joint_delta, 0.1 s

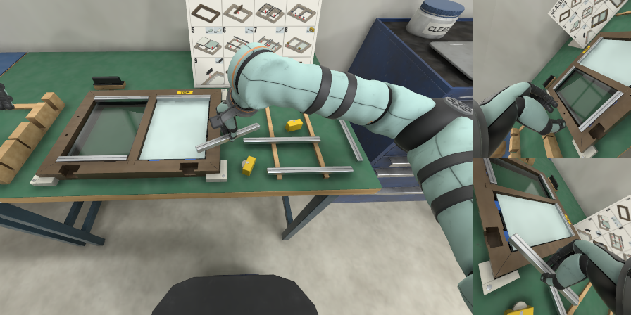R joints 86 39 -58 108 95 -103 89, 490 7 78, -15 -5 -99, 87 46 -16, 11, tips 12 28 104, 17 52 105, 3 52 105. L joints 68 123 -46 122 119 -64 47, 443 404 204, 0 0 -100, -100 0 0, 24, tips 13 -21 105, 17 -58 105, 3 -58 105. Torso joints 177. Base. Camera 183 -1 431, 56 -2 -83, -3 -100 1

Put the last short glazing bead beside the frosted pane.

R567417446441512458658489t501513496i500492497m500496498 L500500499500500501499499t500500500i500500500m500499500 B500500500
